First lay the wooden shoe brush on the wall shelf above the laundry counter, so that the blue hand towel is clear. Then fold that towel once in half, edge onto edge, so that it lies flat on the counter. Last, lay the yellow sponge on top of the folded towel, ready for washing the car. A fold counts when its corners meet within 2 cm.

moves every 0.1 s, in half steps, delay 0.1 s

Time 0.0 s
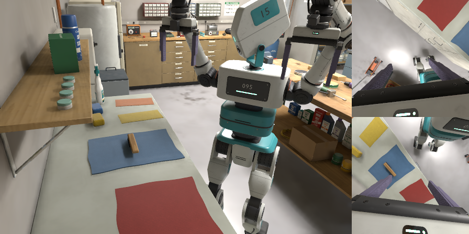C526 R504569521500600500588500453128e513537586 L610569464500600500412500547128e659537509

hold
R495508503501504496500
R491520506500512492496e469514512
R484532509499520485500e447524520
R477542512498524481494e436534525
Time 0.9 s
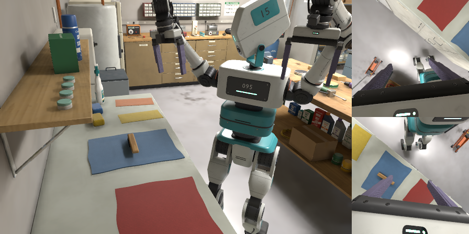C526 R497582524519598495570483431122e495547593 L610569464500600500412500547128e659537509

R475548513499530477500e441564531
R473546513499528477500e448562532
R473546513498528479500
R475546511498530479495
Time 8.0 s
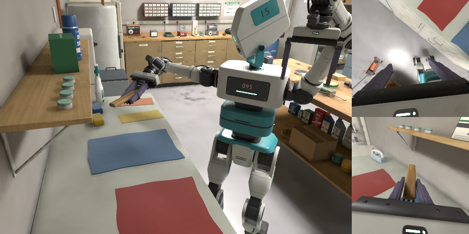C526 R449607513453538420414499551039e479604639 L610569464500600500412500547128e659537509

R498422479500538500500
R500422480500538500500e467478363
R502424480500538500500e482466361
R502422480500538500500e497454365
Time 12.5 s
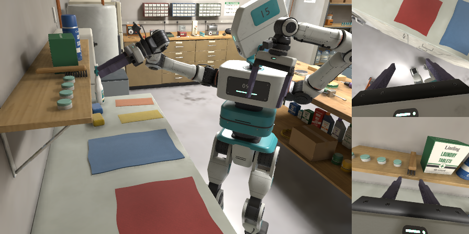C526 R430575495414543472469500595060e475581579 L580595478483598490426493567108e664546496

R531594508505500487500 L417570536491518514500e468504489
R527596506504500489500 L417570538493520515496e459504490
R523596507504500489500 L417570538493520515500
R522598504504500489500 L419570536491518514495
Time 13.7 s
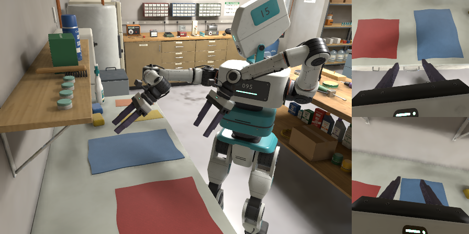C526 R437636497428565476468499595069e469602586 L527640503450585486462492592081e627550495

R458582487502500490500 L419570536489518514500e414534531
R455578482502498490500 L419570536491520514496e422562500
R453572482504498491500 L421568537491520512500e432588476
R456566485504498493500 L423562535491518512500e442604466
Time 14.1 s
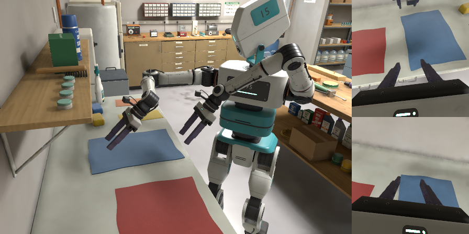C526 R428655494433571477468500595069e469607584 L510655512440579489476496597072e608559500

R464552486501498494500 L437550526491512512500e457594471
R473536490 L456534515494508509500e471572482
R487518495 L476518507495504505500e488540489
R496506499500500498500 L492506500497502504497e497516495
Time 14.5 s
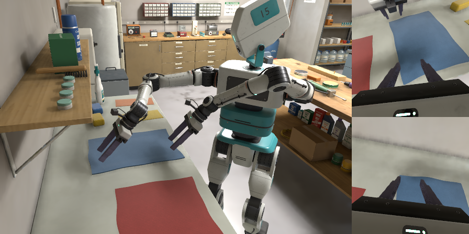C526 R420666491436574478467500595069e470611580 L497666519433574492487499599072e599577495

L498500500500500502497
L500500498500500500497
L500500498500500500497
hold
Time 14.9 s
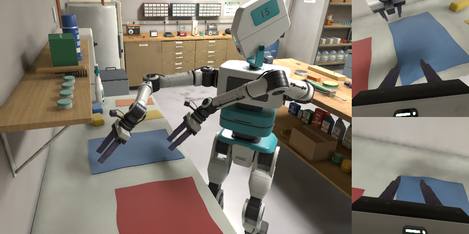C526 R420667491437575478467500594069e470611580 L495667519432573491487500599069e598579494

hold
hold
R501518504 L497518504e496526491
R501534506 L497534505e493548482
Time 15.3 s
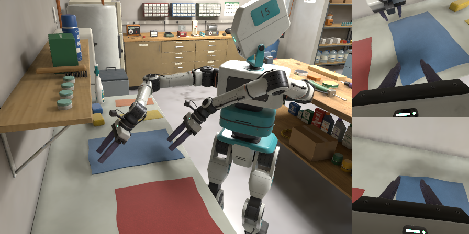C526 R420667491437575478467500595069e470611580 L495667519432573491487500599069e598579494

R501536506 L497534504e495548483
R499526504 L498526500e499538487
R502522502 L500522500e500532490
R500518500 L500518500e500528492
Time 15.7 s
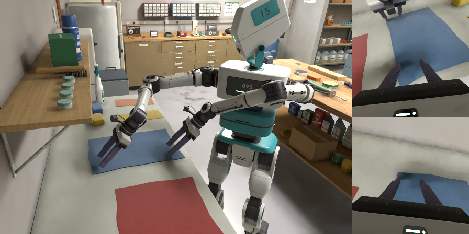C526 R420674492437575478467500595069e470614581 L495674520432573491487500599069e597589491

R500518500 L500518500
R500516500 L500516502
R500510500 L500510502
hold
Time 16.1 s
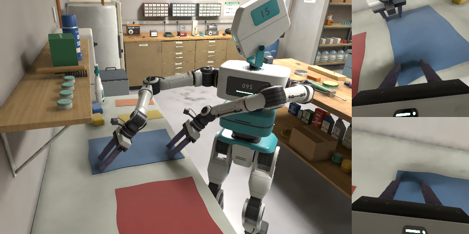C526 R420677492437574478467500595069e471615580 L495677520432573491487500599069e597593490

hold
R506506481 L506506483
R512506462 L512506462
R517506448 L517506448
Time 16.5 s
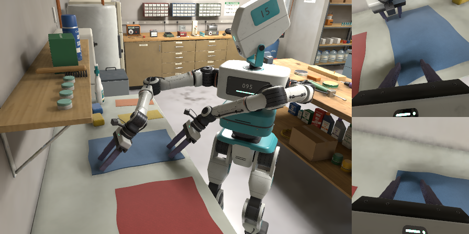C526 R420677490437574478468500595069e471615579 L496677518432573492488500599069e598593489

R517506448 L517506446
R517506448 L517506446
R517506448 L517506446
R517506448 L517506448
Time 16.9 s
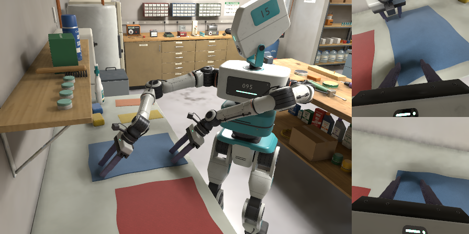C526 R424677479437574479468500595069e475616569 L499677507432572492488500599069e603592484

R516506450 L517506448
R516506452 L514506450
R515506458 L513504456
R510506473 L510504471
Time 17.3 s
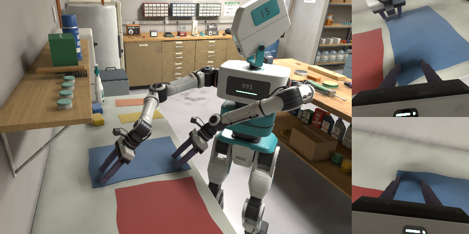C526 R427677469437574479468500595069e480617558 L502677497432572492488500599069e609591480

hold
hold
hold
R498484502 L500482502
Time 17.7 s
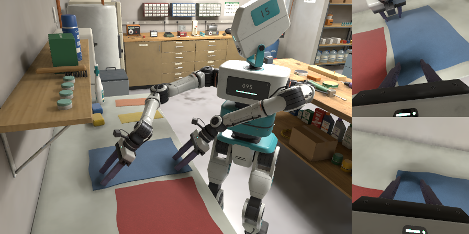C526 R427677467437574478468500595069e482617555 L503677495432573492488500599069e610590479

R494462509 L500460512500498498500
R477452534 L495454542501490496500
R463460562e462474566 L494464570501482494500
R454474574 L491474584501478494500
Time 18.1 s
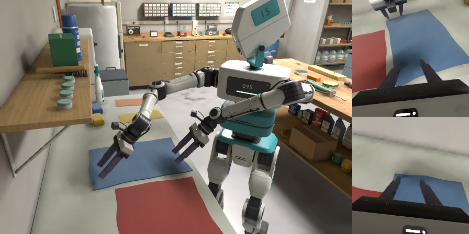C526 R424670472437574478467500595069e479614559 L502670501434574489483499598069e609585482

R457480571 L493482582501478496500
R468486555500500500500 L496486567501482496500
R475490540 L497490546500488498500
R488496520 L498496522
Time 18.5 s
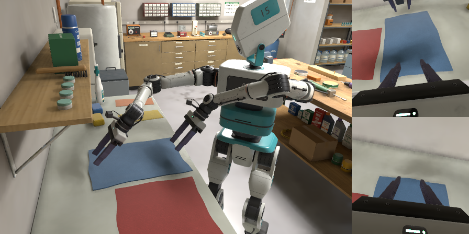C526 R416666486437574478467500594069e472611574 L501666517439576480468500595069e599581491

R497500505 L499500506
R500500500
hold
R500504500 L500504500
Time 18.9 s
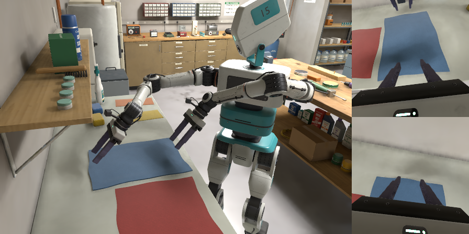C526 R415665488437574478467500594069e471611577 L501666519439576479467500594069e597581494

R500520500 L500520502
R502538500 L502536502e490530500
R502540500 L501538504e493542493
R502532500500498500500 L502532502e495534493
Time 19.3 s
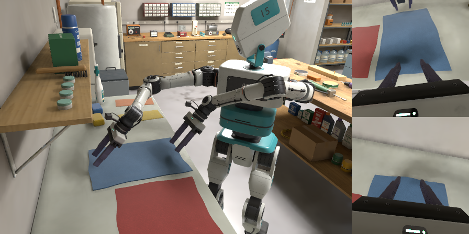C526 R415671488437574478467500595069e472613576 L501671519439576479467500594069e596584493

R502524500 L502524500500498500500e495524497
R500520502 L500520500
R500520500 L500520500
R500518498 L500518500e496522497
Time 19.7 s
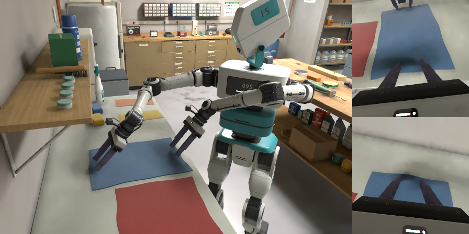C526 R415676488437574478466500594069e472615576 L501676519439576478466500594069e595590492

R500510498 L500510500e502522492
R500506500 Le501510496
L500506500
hold
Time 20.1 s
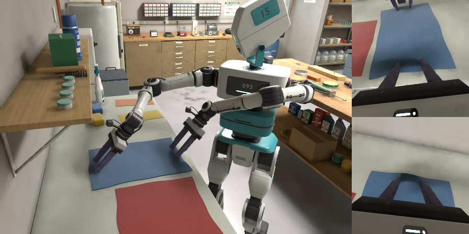C526 R415677488437574478467500594068e472616576 L501677519439576478466500594069e595593491

R500506500500500500490 L500506500500500498490
R498506500500500498490 L500506500500500498490
R498506500500500498490 L498506500500500498490
R500506500500500500490 L500506500
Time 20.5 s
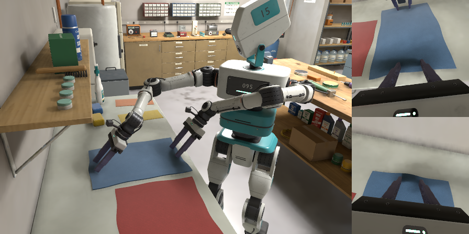C526 R415677488437574477466500594059e472616576 L501677519439576478466500594069e595593492

R502506502500500500490 L502506500500500498490
R500506502502500498490 L502506498500500498490
R498506500502500498490 L500506498500500498490
R500506500500500498490 L500506498500500500490
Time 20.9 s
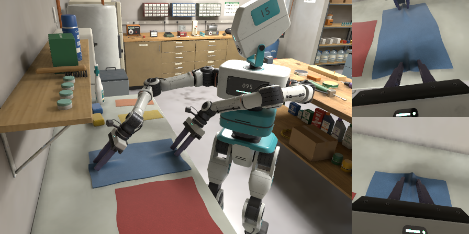C526 R415677488437574477466500594039e472616576 L501677519439576478467500594042e595593492

R502506502500500500490 L502506500500500500490
R500506502500500500490 L500506500500500498490
R498506502502500498490 L500506500500500498490
R498506502502502498490 L500506500500500498490
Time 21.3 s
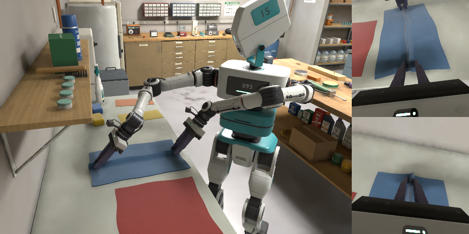C526 R416677488437574477466500594019e472616576 L501677519439576478467500594022e595593492

R500506502500502498490 L502506498500500498490
R502506500500500500494 L504506499500500498490
R502506500500500500495 L502506500500500498493
L502506500500500498494
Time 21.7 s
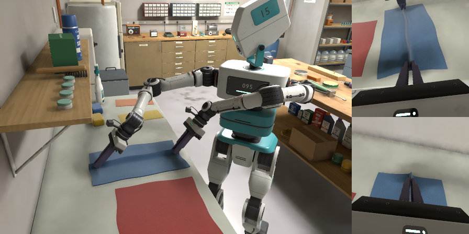C526 R416677488436574478467500594005e472616576 L501677519439576478467500594005e595593492

L502506500
hold
R500502500502500498490 L502504498
R501486496 L503488495502500498490
R504464491500500498500 L505468487500500498500
R505444485493500496500e496474499 L506452481496502499500
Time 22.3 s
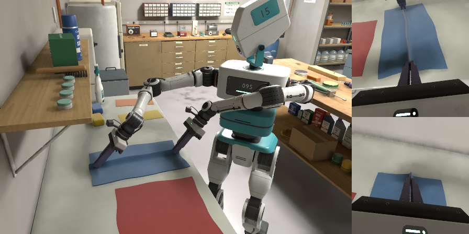C526 R416676488437574478467500594005e472615576 L502677519439577479467500594004e596592491

R506436481487502495500 L509446477493502496500
R507430477479504494500 L510442473489504496500
R508428471473504492500 L508438469487506495500
R509432465471504492500 L511440466483508492500
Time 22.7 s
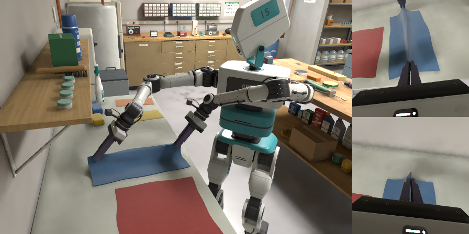C526 R417663484439574472468510594005e471610577 L503665514440577476469505595004e600584490

R509442465469504492500 L512442460481508492500
R509454467467504491500 L513448458479508492500
R508466473467504491500 L513454458477508491500
R508472473467504491500 L513460458475510491500
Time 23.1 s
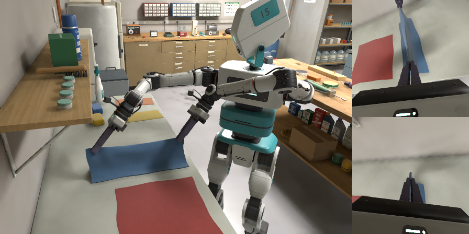C526 R419650476443570457473533590005e470609579 L506653505443576469475519595004e605575490

R508474473467504491500 L513466456473510490500
R508476471468504489500 L514470454472510488500
R508474471468504489500 L514472452474510488500
R508474473467504491500 L514472454475510491500
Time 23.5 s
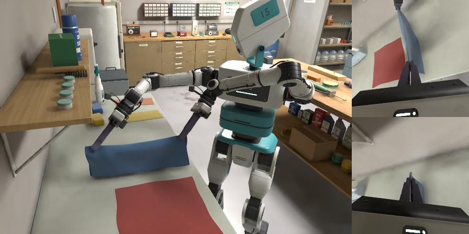C526 R421644470446562443479555580005e470610583 L509645496445573459485539591004e608569491

R507478475471504492500 L512476460477510491500
R506482481479502494500 L510480469481508494500
R503488486484502497500 L507486477487504495500
L505494487493502496500
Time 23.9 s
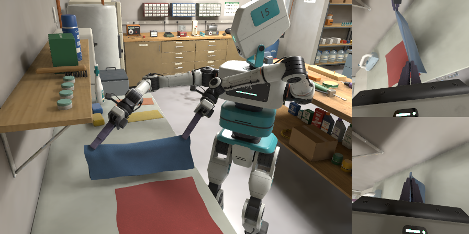C526 R423639465448553433485572568005e469612584 L511639487446569451494554584004e611565492

hold
hold
hold
R500500500498500500500
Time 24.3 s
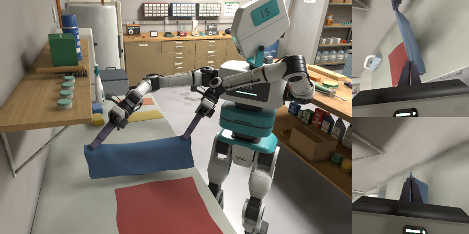C526 R423639464448550431485574566005e469613585 L512639485447568450495557582004e612564492

hold
hold
hold
hold
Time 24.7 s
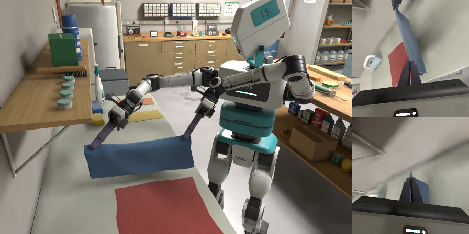C526 R423639464448550431485574565005e469613585 L512639486447568450495557582004e612564492

hold
hold
hold
hold
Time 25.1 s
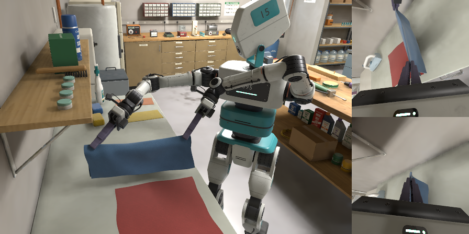C526 R423639464448550431485574565005e469613585 L512639486447568450495557582004e612565492

hold
hold
hold
hold
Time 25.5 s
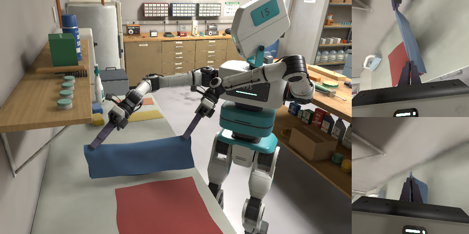C526 R423639464448550431485574565005e469613585 L512639486447568450495557582004e612565492

hold
hold
hold
hold
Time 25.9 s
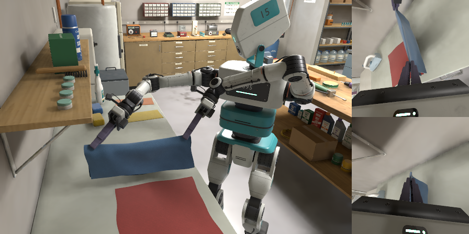C526 R423639464448550431485574565005e469613585 L512639486447568450495557582004e612565492

hold
hold
hold
hold
R496520511e498498512 L498518510
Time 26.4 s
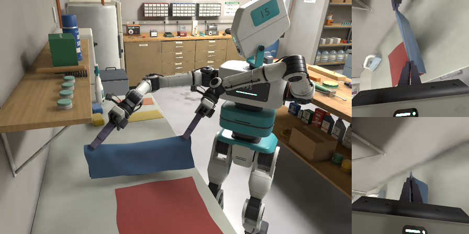C526 R423639464448550431485574565005e469613585 L512639486447568450495557582004e612565492

R493540525 L495538524
R490544541 L490542539502502500500
R485538554 L488538551506502501500
R485532560 L486532558508500502500
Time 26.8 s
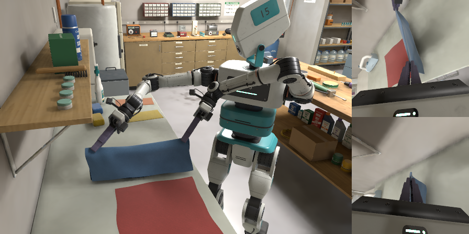C526 R421646471448550431485574565005e469614590 L510646491446569451495555583004e607567493

R485530562 L485530562510500502500
R486534556502500500500 L486534558514500503500
R488542551506500501500 L489540553518500504500
R489548543508500502500 L491546545521500506500
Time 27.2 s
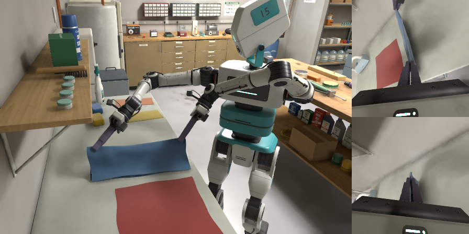C526 R418654484448551431485574566005e468615603 L507653504445572457494548588004e601571496

R490550541508500502500 L490550541525502507500
R490550539508500502500 L490550537525502505500
R490552537508500502500 L492548537525500505500
R490548537512500502500 L492546537525500507500
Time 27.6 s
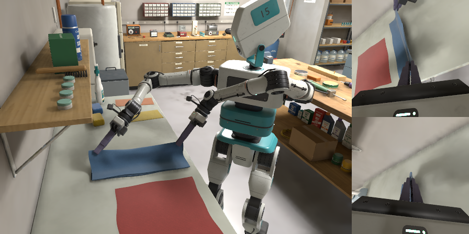C526 R416665493447554435484569570005e469616609 L505664513442576470492532595004e599579494

R490540537516500503500 L493540535523500507500
R494528529518500504500 L494530529518500504500
R496516520516500503500 L495520524514500503500
R498506510 L497510514
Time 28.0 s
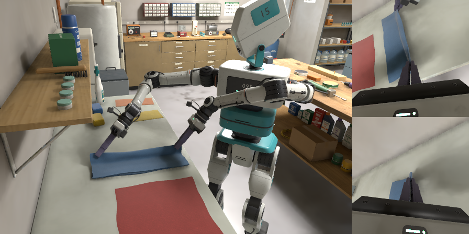C526 R414672500446559440482561577005e469617611 L503672520439577481491517598004e598587491

R499502504504500501500 L499504504504502501500
hold
hold
R500500500500500500523 L500500502502500500523
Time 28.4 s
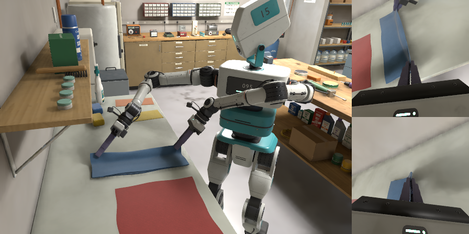C526 R414673501446561442482559579005e469616611 L503673521438577484492514599004e598588490

R497498504500502500538 L499498504502500500538
R496496507 L498496508
R496494507 L498494508
hold
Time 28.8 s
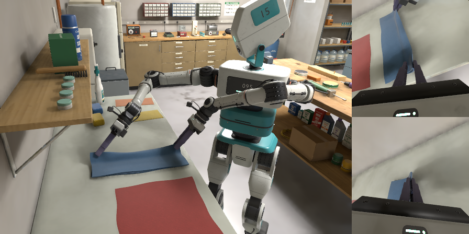C526 R414672502445561442482559579011e469616612 L503672522438577484492514599032e598588490

L498498502
hold
hold
hold
hold
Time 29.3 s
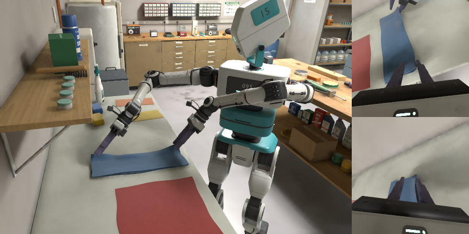C526 R413672502445561443482559579043e469616612 L502672523438577484492514599042e597588491

R503478513500500500504 L505478507500500500504
R507458526500498500511 L512454513500498500512
R506450542502498500500 L519440506
R499456553506498499510 L526442491500498498517
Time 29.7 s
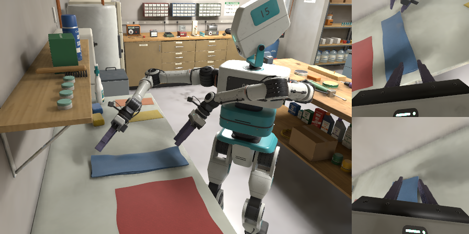C526 R414666506445561442482559579054e470614615 L504665524438577484491513599055e598585491

R489472575514496501500 L539448461503496495500
R478486596520494500510 L552454437507492495512
R472492607523492499500 L559456424507490495500
R471496608523492499510 L562458419507492495511
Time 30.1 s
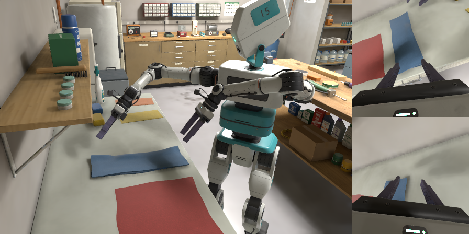C526 R411660523447567448479549584074e473609627 L514654515441579484487511599077e609577485

R471498610522492501500 L562460419507492493500
R471498610522492501510 L562460419506490493512e585480473
R469496610523492499500e524492540 L561460421506490493500e582484478
R469496610523492499510 L559460420505490495512e582494480
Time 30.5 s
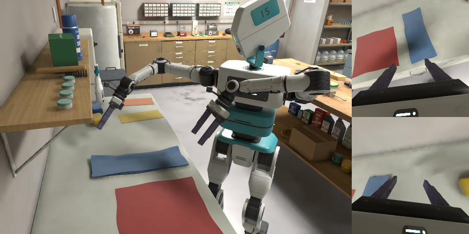C526 R405660548450575456474535590094e479604639 L527645497445582484481507598100e628573477

R469496608522492501500 L560460418507492495500e579500484
R471496610524494501510 L562460419507492493510
R471494612524494501500 L559460422506490493500
R469496612524492501510 L554464427505490495506
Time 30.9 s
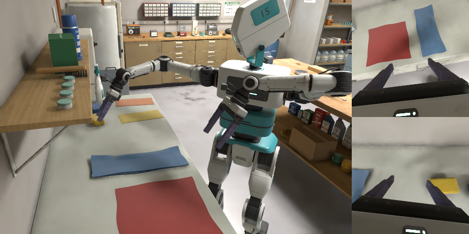C526 R398659572452581467469519593114e484602646 L540636480449585485475502597122e646572473

R469496608522492501500 L543470441505492497500
R473496601520494500504 L531482459503496496500
R479496581518496500500 L517490479
R484498560515496499500 L504496493500498498500
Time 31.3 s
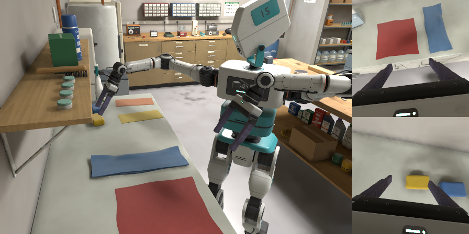C526 R392658594453586478463504593128e487600650 L549630469452586486471500596128e656574472

R490500531 L500500498
hold
R500500500
hold
